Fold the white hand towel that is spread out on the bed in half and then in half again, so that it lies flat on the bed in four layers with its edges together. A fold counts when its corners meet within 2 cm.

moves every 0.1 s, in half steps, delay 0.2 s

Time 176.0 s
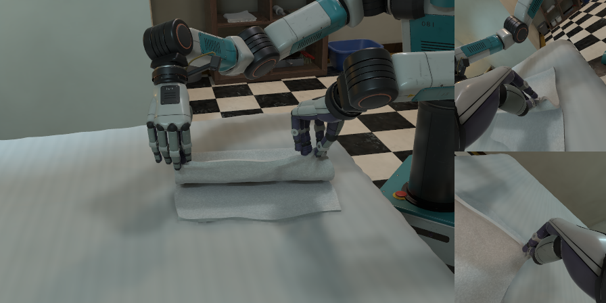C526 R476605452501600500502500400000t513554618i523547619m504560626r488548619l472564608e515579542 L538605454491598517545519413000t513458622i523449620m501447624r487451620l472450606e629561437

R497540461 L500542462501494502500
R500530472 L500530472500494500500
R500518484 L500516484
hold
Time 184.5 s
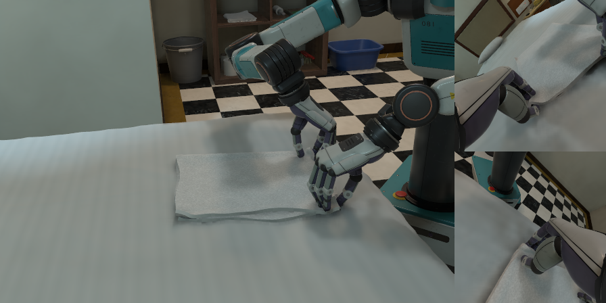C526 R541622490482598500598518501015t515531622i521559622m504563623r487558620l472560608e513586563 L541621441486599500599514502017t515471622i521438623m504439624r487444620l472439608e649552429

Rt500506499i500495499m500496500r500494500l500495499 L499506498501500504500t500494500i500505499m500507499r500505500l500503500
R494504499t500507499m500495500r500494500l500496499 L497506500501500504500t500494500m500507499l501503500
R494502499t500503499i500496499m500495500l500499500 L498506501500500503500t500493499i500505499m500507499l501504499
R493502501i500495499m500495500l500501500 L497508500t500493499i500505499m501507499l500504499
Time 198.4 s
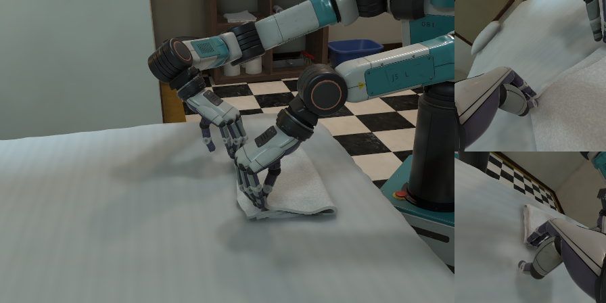C526 R495619495500600500592500461046t515517622i521578623m504578623r487578620l473580607e509580570 L509616439500600501599500511000t516461623i522444621m504448624r488452620l472450606e613553447

L498504501496500508500t499506498i499494501m500488498r500489499l500488502
L498504501497502510500t499510498i499489502m500486499r500490500l500488501
L497504500500502510500t500512499i500489501m500489500r500488500l500488500
L496502498499500508500t500511501i500489501m500491501r500487500l501491500
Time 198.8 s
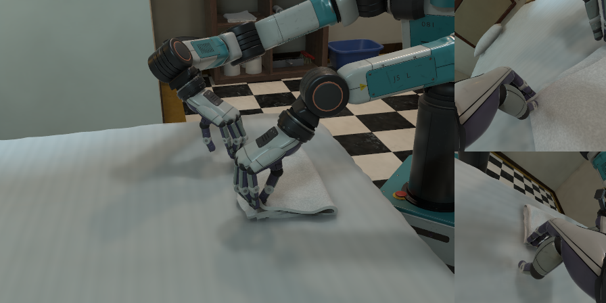C526 R495619495500600500592500461046t515517622i521578623m504578623r487578620l473580607e509580570 L509617439496600499599504511008t515464622i521441622m504440622r488443619l472440608e614554446

L493500498497500510500t500509501i500490500m500493501r500491500l501491500
L492498496499500511500t500506501r500492500l500492499
L491498495499500508500i500497499
L488500494
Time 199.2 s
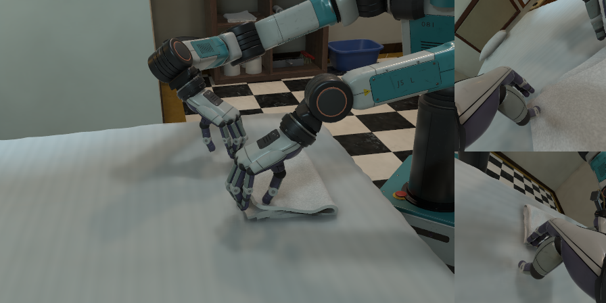C526 R495618495500600500592500461046t515517622i521578623m504578623r487578620l473580607e509580570 L507617438489599498599511510033t515476622i521427624m504428623r488430619l473428608e616555445

L487500493i500501500
L485500491
L487500490
L490502490
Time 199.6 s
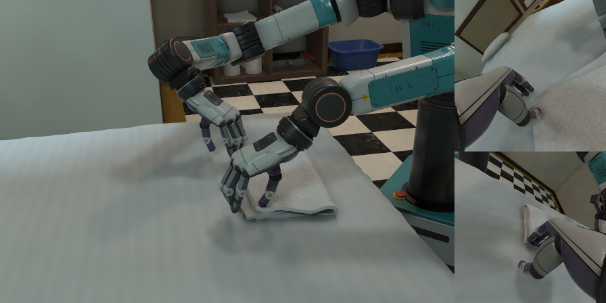C526 R495619495500600500592500461046t515517622i521578623m504578623r487578620l473580607e509580570 L504617436486599498599514510038t515479622i521426623m504427623r488426619l472424607e614557447

L489502493t500499500
R501494502 L493502495
R500488500 L496502495
R500480500 L498494497e497492502
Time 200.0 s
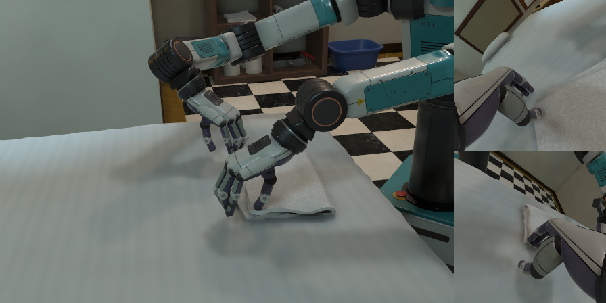C526 R495618495500600500592500461046t515517622i521578623m504578623r487578620l473580607e509580570 L502618435487599498599514510038t515480622i521426623m504427623r488426619l472424607e612559449

R500472500 L497480500e498484501
R508462494 L502460499500500497500t499498500e502474499
R519456485 L512444498502500493500t500499500
R526454482498500501500 L538436490501498492500
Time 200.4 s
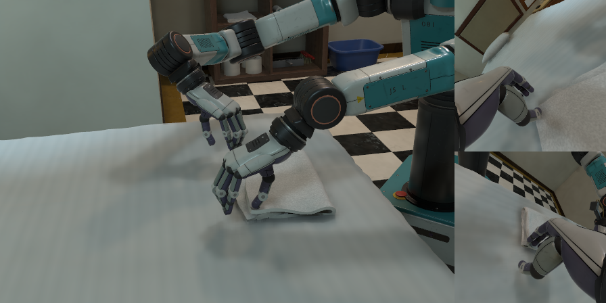C526 R495614495500600500592500461046t515517622i521578623m504578623r487578620l473580607e509578570 L501615434487599498599513510037t515479622i521426623m504427623r488426619l472424607e611558450

R525456483 L562436481501500492500t500501500
R515472490 L574436477501500492500
L573438480503500490500e560448463
R500500500 L571438480501500489500
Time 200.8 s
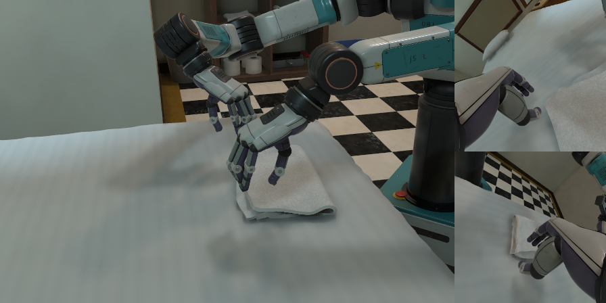C526 R500604491499600499592500461046t515517622i521578623m504578623r487578620l473580607e508576568 L511602431493600499599508511036t515478622i521426623m504427623r488426619l472424607e617549444

L566440480501500489500
L543462489
L516486498
hold
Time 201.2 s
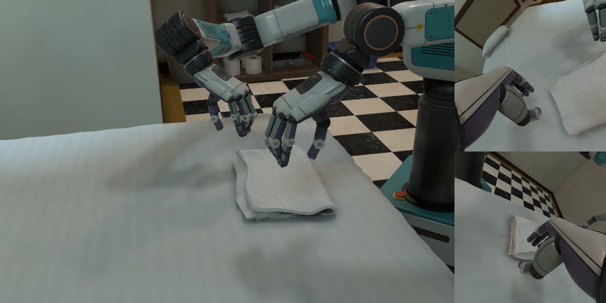C526 R500604491500600500592500461046t515517622i521578623m504578623r487578620l473580607e508576568 L526589427499600499599501511037t515479622i521426623m504427623r488426619l472424607e632537437

hold
R489494473500514500500 L513494500500498500500
R476492447503530500500 L526492497
R475492436501534502500 L533492497500496500500
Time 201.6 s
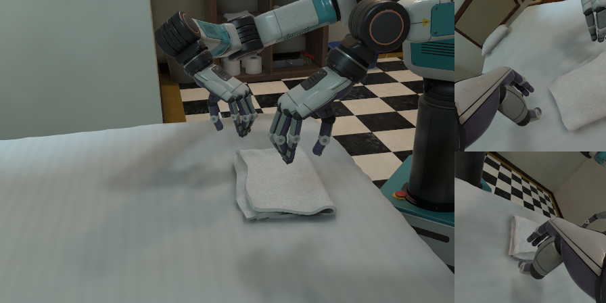C526 R500604491500600500591500459046t515517622i521578623m504578623r487578620l473580607e508576568 L526589427500600500599500511037t515479622i521426623m504427623r488426619l472424607e632537437

R476494437500534500500 L530492499502496499500
R479496438498534501500 L528492500500496500500
R483498437498536501500e504490466 L527492499500496500500e528484493
R487496439498536501500 L527490499500496500500
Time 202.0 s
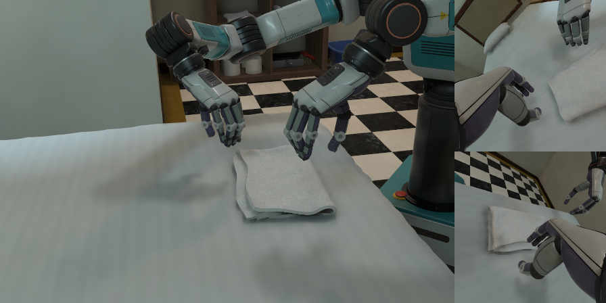C526 R494603475500600501576500435046t515517622i521578623m504578623r487578620l473580607e509574556 L534587427500600500599500514037t515479622i521426623m504427623r488426619l472424607e640535434

R488496440498534501500 L526490500500496500500
R491500441498534501500 L524494498502496499500
R495500443498536501500 L522494498
R498502443498536501500 L520494499500498500500
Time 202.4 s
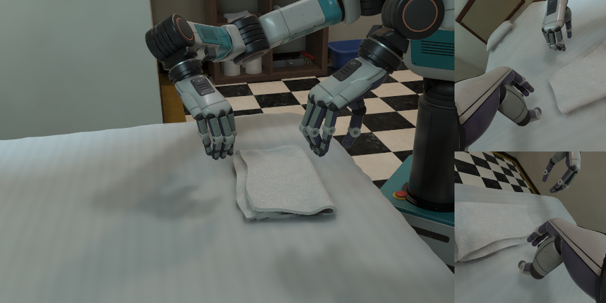C526 R491603463500600501560500420046t515517622i521578623m504578623r487578620l473580607e510573550 L539586426500600500599500517037t515479622i521426623m504427623r488426619l472424607e644533433

R502508442498534501500 L520494499500496500500
R506514444498534501500 L518494501
R509518444498534501500 L516494500500498500500
R511528443498534501500 L517494499500498500500
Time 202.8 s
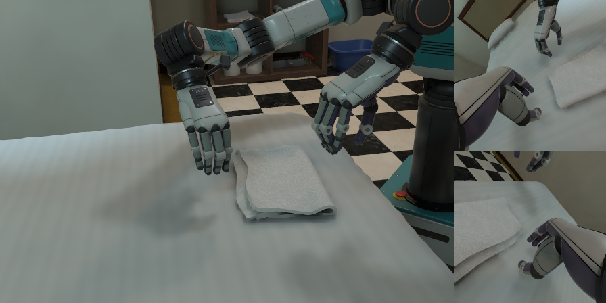C526 R491605449500600500534500406046t515517622i521578623m504578623r487578620l473580607e513574543 L543585426500600500598500519037t515479622i521426623m504427623r488426619l472424607e649531432

R515538445500532500500 L520494499500498500500
R519548459500522500500 L518494501500498500500
R518552478498510501500 L516494498
R513548494498504501500e505520506 L510496500500498500500
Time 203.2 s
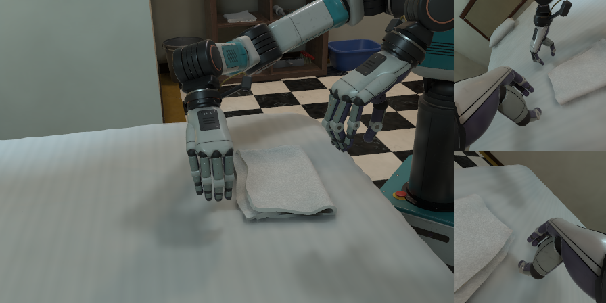C526 R494613438500600501512501401046t515517622i521578623m504578623r487578620l473580607e517577536 L547584426500600500598500521037t515479622i521426623m504427623r488426619l472424607e653531431

R511536501e500514510 L506498501
R512520506
R515512506
R515502506
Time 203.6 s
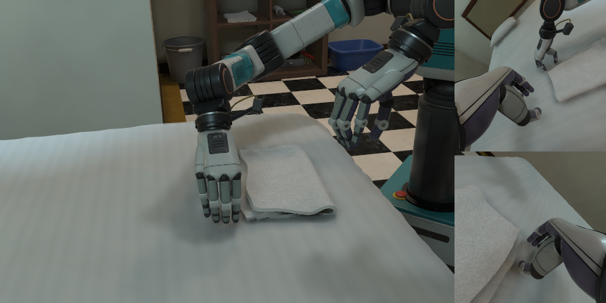C526 R497622438500600500511500401046t515517622i521578623m504578623r487578620l473580607e518581538 L549583426499600500598500522037t515479622i521426623m504427623r488426619l472424607e655530431

R515498506
R515500506
R514500504
R512498503
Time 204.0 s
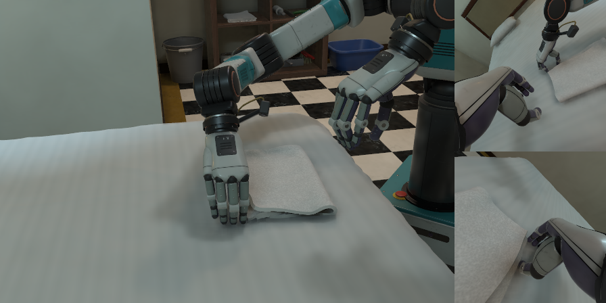C526 R500622439500600500510500401046t515517622i521578623m504578623r487578620l473580607e517582540 L549583426500600500598500522037t515479622i521426623m504427623r488426619l472424607e655530431

R510498503t500499500
R505498503
R500496503
R496488501
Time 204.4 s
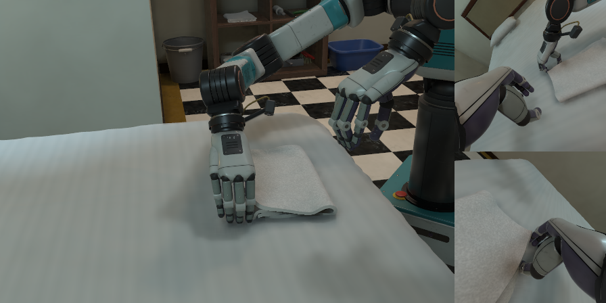C526 R502622439500600500511500401046t515517622i521578623m504578623r487578620l473580607e517582541 L549584426500600500598500522037t515479622i521426623m504427623r488426619l472424607e655530431

R492480499
hold
hold
hold
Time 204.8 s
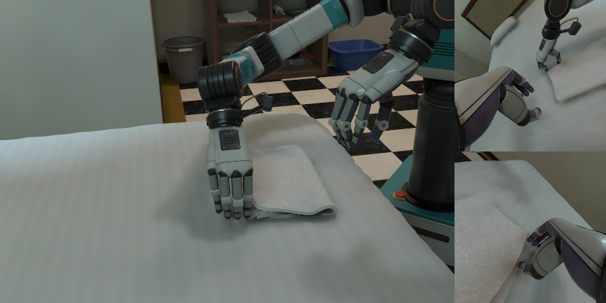C526 R501620439500600500510500401046t515517622i521578623m504578623r487578620l473580607e517582541 L549583426500600500598500522037t515479622i521426623m504427623r488426619l472424607e655530431

R500498500
R500492500
R496466501
R490438503
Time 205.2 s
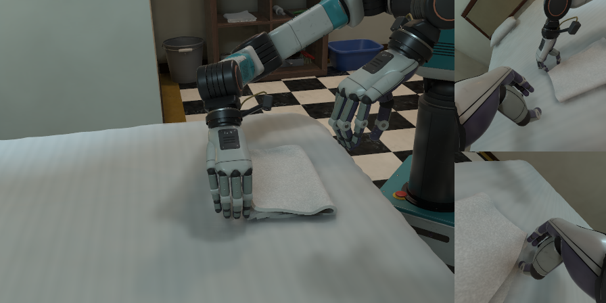C526 R501619439500600500511500401046t515517622i521578623m504578623r487578620l473580607e517581541 L549584426500600500598500522037t515479622i521426623m504427623r488426619l472424607e655530431

R479418512
R469414525
R458424544500502500500
R450438560500504500500
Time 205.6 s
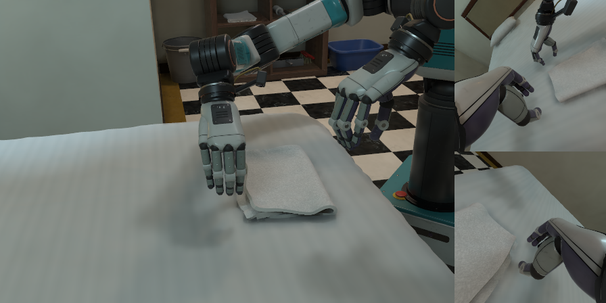C526 R497604442500600500510500401046t515517622i521578623m504578623r487578620l473580607e514574541 L549584426500600500598500522037t515479622i521426623m504427623r488426619l472424607e655530431

R446452571500506500500
R446460576500508500500e477480561
R445470582500508500500e480482565
R446476584500508500500e484486564
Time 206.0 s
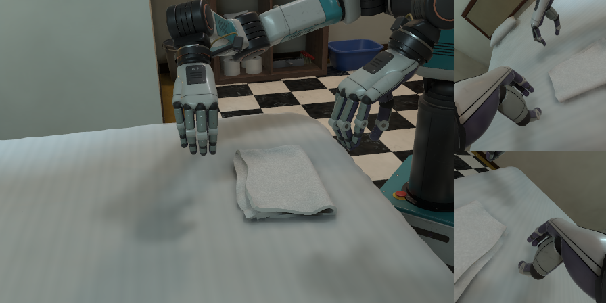C526 R485593456500600500506500400046t515517622i521578623m504578623r487578620l473580607e509570552 L549584426500600500598500522037t515479622i521426623m504427623r488426619l472424607e655531431

R448484585502508499500
R446488584502508499500
R453492579500508500500
R460494568500508500500
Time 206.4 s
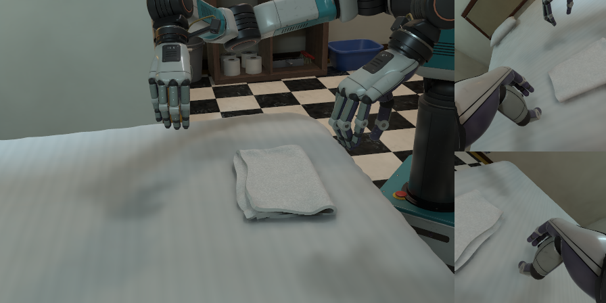C526 R475589473500600500501500400046t515517622i521578623m504578623r487578620l473580607e507568563 L549584426500600500598500522037t515479622i521426623m504427623r488426619l472424607e655530431

R476498540
hold
R501498502
hold
